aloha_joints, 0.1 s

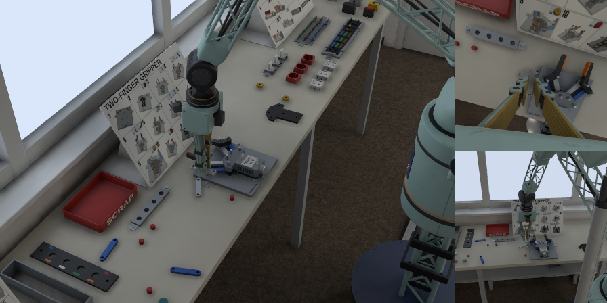R joints -29 47 107 2 25 19, 686 370 891, 0 2 -100, 13 -99 -2, 15. Torso joints 192. Base. Camera -1 1554 2105, 35 -68 -65, -89 -46 0
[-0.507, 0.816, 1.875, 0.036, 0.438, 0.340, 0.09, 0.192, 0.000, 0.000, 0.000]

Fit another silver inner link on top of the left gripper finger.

[-0.439, 0.792, 1.927, 0.001, 0.421, 0.043, 0.00, 0.192, 0.000, 0.000, 0.000]
